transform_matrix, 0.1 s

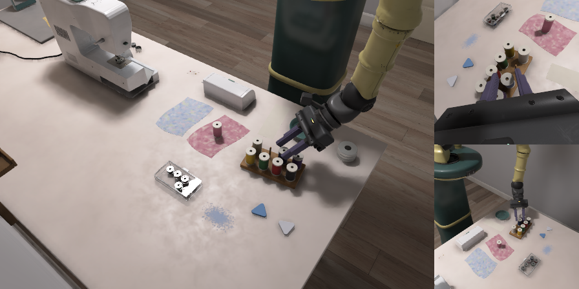R 434 191 817, 55 -50 -67, -67 -74 0, 35. Camera 992 434 1514, -50 -43 -75, -61 79 -4
matrix: 0.496 -0.669 0.553 0.434 -0.449 -0.743 -0.496 0.191 0.743 -0.002 -0.669 0.817; gripper: 0.035

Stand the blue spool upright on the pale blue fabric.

matrix: 0.497 -0.669 0.553 0.434 -0.449 -0.743 -0.495 0.191 0.743 -0.002 -0.670 0.817; gripper: 0.021
